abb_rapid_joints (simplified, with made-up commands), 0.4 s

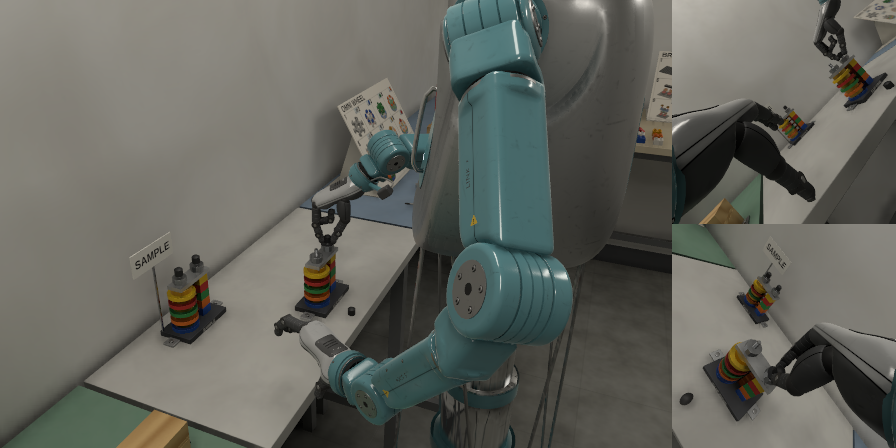R joints -1 19 -43 113 -11 -64 37, 345 -75 139, 8 2 -100, 97 25 8, 0, tips 14 36 124, 16 58 126, 7 45 63. L joints -20 48 -40 86 35 37 -5, 273 250 82, 55 -33 -77, -66 40 -64, 96, tips 15 12 123, 21 -106 124, 4 -106 125. Torso joints 503. Base. Camera -36 970 710, 30 -85 -44, -94 -33 0
T_ROB_R: MoveAbsJ [-0.6,19.1,-43.4,113.4,-11.1,-63.5,36.9], v10, fine, tool0;
T_ROB_R: g_MoveTo 0.5;
T_ROB_R: Set_thumb [14.5,35.9,123.6];
T_ROB_R: Set_index [16.2,57.9,125.6];
T_ROB_R: Set_middle [6.6,44.8,63.0];
T_ROB_L: MoveAbsJ [-20.4,47.7,-39.6,86.0,34.8,37.0,-5.0], v10, fine, tool0;
T_ROB_L: g_MoveTo 96.0;
T_ROB_L: Set_thumb [15.2,12.0,123.1];
T_ROB_L: Set_index [21.2,-105.7,124.2];
T_ROB_L: Set_middle [4.1,-106.2,125.3];
Set_torso [502.8];
Set_base [0.0,0.0,0.0];

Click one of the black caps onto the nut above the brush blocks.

T_ROB_R: MoveAbsJ [-0.4,18.9,-43.4,113.4,-10.9,-64.2,36.6], v20, fine, tool0;
T_ROB_R: g_MoveTo 0.0;
T_ROB_R: Set_thumb [19.4,69.9,106.2];
T_ROB_R: Set_index [22.9,22.6,105.2];
T_ROB_R: Set_middle [6.5,44.8,62.8];
T_ROB_L: MoveAbsJ [-20.4,47.8,-39.6,86.1,34.8,36.9,-5.0], v10, fine, tool0;
Set_base [-0.1,0.1,0.0];
